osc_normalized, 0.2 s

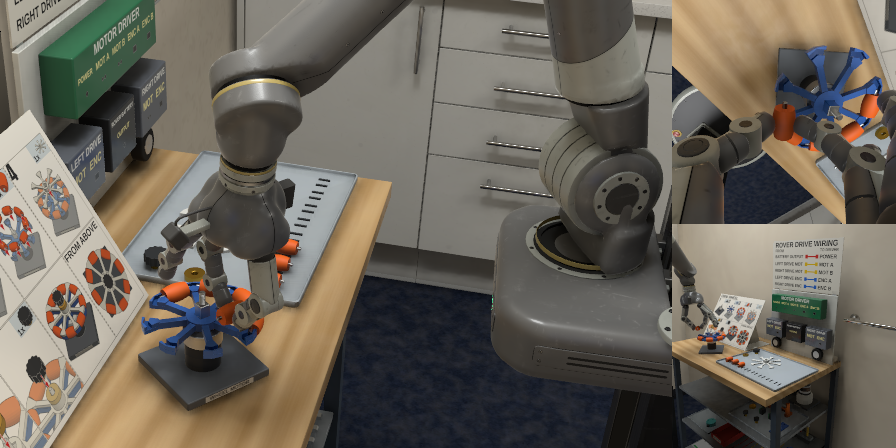R 465 195 941, 10 -10 -99, 75 -64 14, 16, tips 0 -21 176, 30 95 177, 0 19 178, -30 94 176. Camera 221 1160 1640, 12 -85 -51, -99 -16 5

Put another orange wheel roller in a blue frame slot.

[0.003, 0.013, -0.104, -0.003, -0.007, -0.012, 0.98, 0.000, 0.000, 0.000, 0.000, 0.000, 0.000, 0.000, 0.000, 0.000, 0.000, 0.000, 0.000]
